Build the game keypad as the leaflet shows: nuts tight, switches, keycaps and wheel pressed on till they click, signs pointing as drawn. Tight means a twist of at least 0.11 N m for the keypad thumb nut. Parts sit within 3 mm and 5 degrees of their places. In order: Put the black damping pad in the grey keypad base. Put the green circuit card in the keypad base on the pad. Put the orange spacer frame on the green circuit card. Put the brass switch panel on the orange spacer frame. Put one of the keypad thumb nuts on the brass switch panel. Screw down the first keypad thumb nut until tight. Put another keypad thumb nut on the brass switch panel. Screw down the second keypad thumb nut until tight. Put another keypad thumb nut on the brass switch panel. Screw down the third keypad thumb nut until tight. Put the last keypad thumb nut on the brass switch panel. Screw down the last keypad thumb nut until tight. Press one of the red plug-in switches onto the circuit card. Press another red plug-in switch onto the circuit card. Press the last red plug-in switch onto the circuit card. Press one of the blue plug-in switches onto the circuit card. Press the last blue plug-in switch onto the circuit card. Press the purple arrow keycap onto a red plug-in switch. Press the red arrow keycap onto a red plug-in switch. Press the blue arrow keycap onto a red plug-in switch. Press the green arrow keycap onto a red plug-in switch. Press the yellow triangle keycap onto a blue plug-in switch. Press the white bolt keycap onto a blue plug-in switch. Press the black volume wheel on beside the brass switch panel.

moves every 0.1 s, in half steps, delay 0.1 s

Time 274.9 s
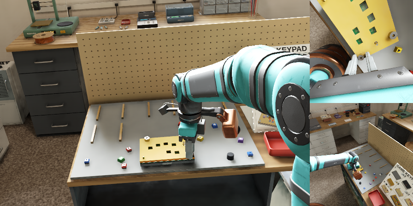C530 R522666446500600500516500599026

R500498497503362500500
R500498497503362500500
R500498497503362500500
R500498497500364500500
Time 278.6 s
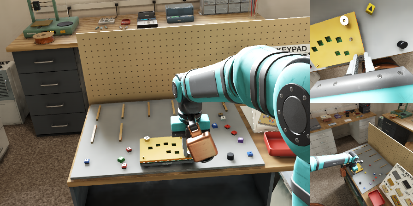C530 R521666446500600500600500503017

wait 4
R500498497500510500500
R502498499500530500500
R502498499500560500500
R502500499500592500500
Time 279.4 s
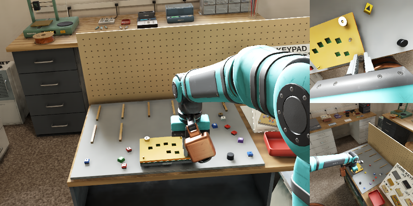C530 R521666446500600500600500491017

R502498499498616501500
R502498499498630501500
R500498500498636501500
R500498500500638500500
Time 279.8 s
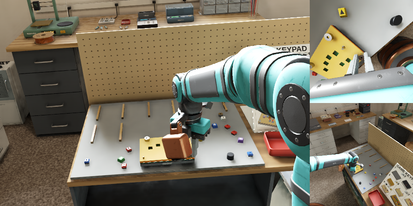C530 R521666446500600500581500441017

R500498500500638500500
R500498500500638500500
R500498500500636500500
R500498500500636500500
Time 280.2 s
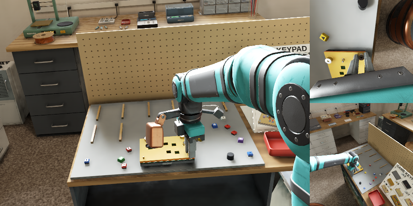C530 R521666446500600499511499401017

R500498500500636500500
R500498500502638499500
R500498500502638499500
R500496500502638499500
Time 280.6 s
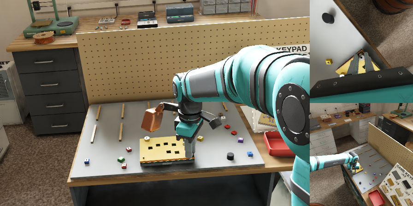C530 R521666447500600499442499418017

R500496500502638499500
R500496500502638499500
R500496500502638499500
R500496500502638499500
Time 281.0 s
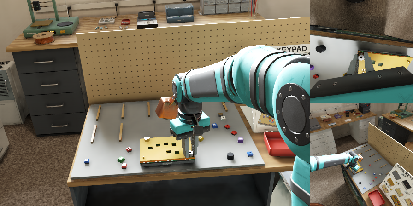C530 R521666447499600499402499478017

R500498500502636499500
R500498500500636500500
R500498500500636500500
R500498500500638500496
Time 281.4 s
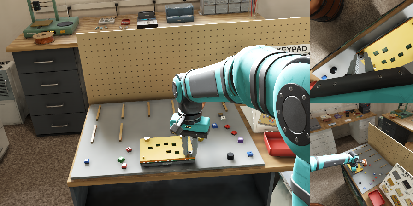C530 R522666447499600500409499540017

R500498500500638500500
R499498498500638500500
R499498498500636500500
R499498498500636500500
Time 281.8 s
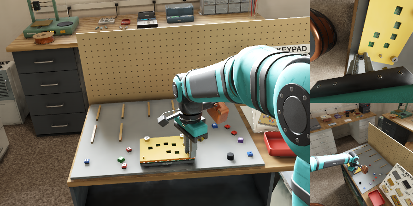C530 R522666446499600500468499595016

R500496500500636500500
R498496501498638501500
R498496501498638501500
R498496501498638501500
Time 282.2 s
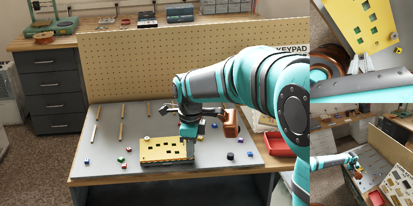C530 R522666446500600500539500592016

R498496501500626500500
R498498501500606500500
R498498501500576500500
R498498501500544500500
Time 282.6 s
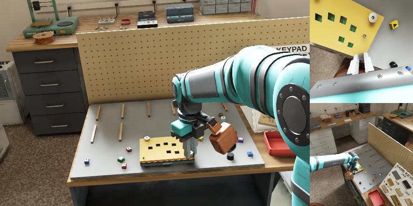C530 R522666446500600500585500553016

hold
R498498501501508502500
hold
hold
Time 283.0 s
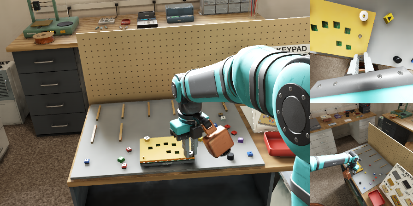C530 R522666446500600500589500545016

hold
R498498501501498502515
R498498501501498502510
hold
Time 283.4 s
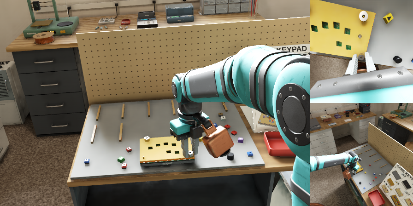C530 R521666446500600500589500545027

R500496497
R500496497500488500500
R500498497502470499500
R502498499502440499500
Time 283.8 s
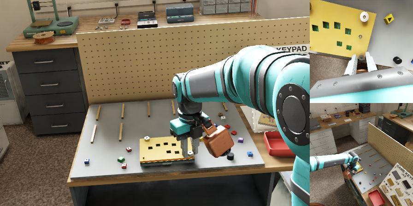C530 R521666446499600500588501547026

R502498499502408499500
R502496499500384500500
R499496498500370500500
R499496498500366500500
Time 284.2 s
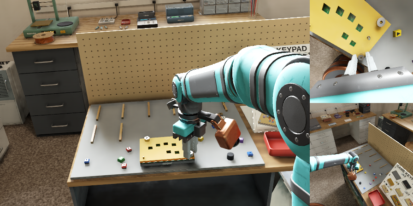C530 R522666446500600500550500587026

R499496498502364499500
R499496498502364499500
R499498498503362500500
R500498500501362502500
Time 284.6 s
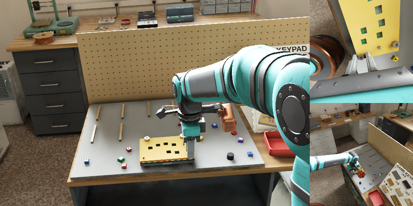C530 R522666447500600500480500598026

R500498500501362502500
R502498499500364500500
R500498497502364499500
R500498497502364499500
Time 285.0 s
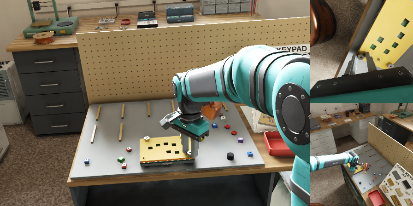C530 R522666447499600500425500566026

R500498497501364502500
R500498497501362502500
R500498497501362502500
R500498497501362502500
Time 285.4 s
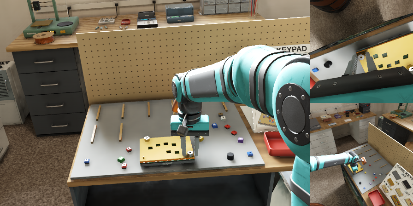C530 R521666447500600500401500490026

R499498498500364500500
R499498498500364500500
R500498500500364500500
R500496500500364500500
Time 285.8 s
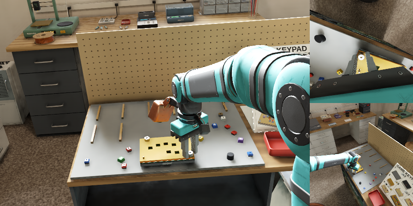C530 R521666447500600500432500426026

R500496497501362502500
R500496497500362500500
R500498497500362500500
R500498497500364500500
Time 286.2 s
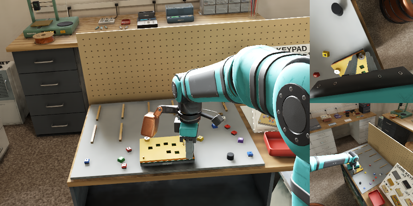C530 R521666447500600500490500400026

R502498499500364500500
R502498499500364500500
R500496500500362500500
R499496498500362500500
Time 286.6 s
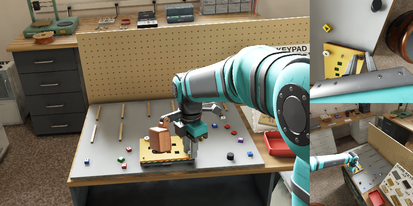C530 R521666446500600500566500425026

R499496498500362500500
R499498498500374500496
R500498497500394500500
R502498499502424499500
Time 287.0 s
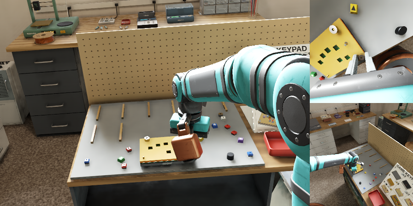C530 R521666446499600500597501477022

R502498499502456499500
hold
hold
hold
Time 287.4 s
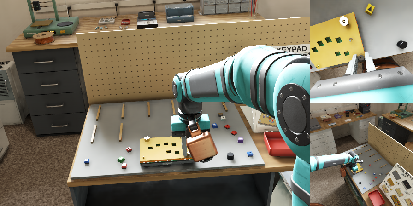C530 R521666446500600500600500503022

hold
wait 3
R500498497500500500496
hold
R500498497500500500496
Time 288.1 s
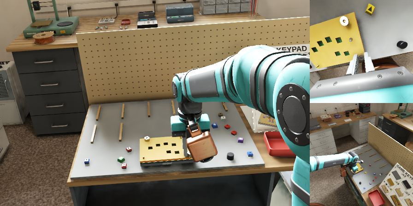C530 R521666446500600500600500503018

hold
R500498497500500500496
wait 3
R500498497500510500500
R500498497500530500500
R500498497500560500500
R499498498500590500500
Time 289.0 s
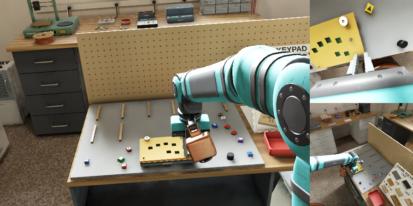C530 R521666446500600501600500496017

R499498498498614501500
R498498497498628501500
R498498497498634501500
R498498497500634500500
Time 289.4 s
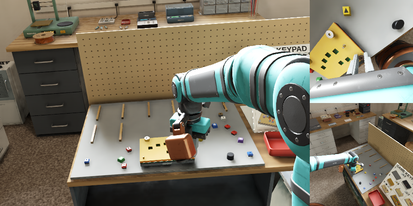C530 R521666446500600500581500441017

R498498497500636500500
R498498497501636502500
R499498498501636502500
R499498498501636502500
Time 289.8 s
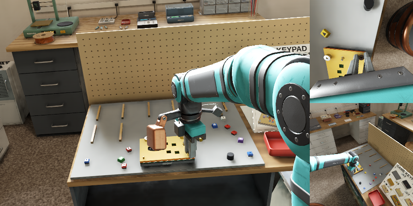C530 R521666446500600500522500402017

R502498499500636500500
R500498497500634500500
R500498497500634500496
R500498497500634500500
